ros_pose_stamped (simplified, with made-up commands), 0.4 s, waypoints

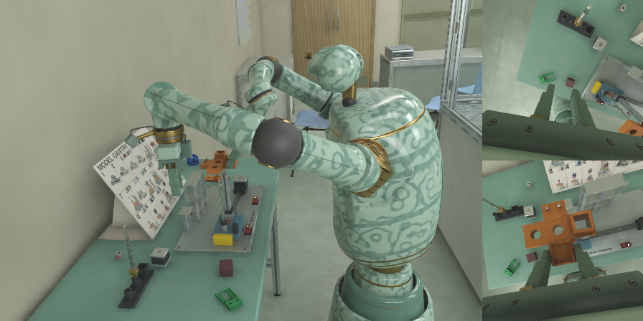R 458 73 267, 46 -1 -89, -2 -100 0, 39. L 546 312 298, 1 0 -100, 18 -98 0, 28. Base. Camera 234 1140 704, 17 -91 -37, -99 -15 -8
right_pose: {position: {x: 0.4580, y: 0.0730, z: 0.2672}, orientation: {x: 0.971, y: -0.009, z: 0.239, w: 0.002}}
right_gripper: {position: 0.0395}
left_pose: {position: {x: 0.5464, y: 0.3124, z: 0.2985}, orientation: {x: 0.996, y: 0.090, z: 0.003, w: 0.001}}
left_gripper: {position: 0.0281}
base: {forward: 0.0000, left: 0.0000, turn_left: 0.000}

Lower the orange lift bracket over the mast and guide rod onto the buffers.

right_pose: {position: {x: 0.4558, y: 0.0827, z: 0.2600}, orientation: {x: 0.970, y: 0.003, z: 0.243, w: -0.002}}
right_gripper: {position: 0.0288}
left_pose: {position: {x: 0.5465, y: 0.3119, z: 0.2986}, orientation: {x: 0.996, y: 0.090, z: 0.003, w: 0.002}}
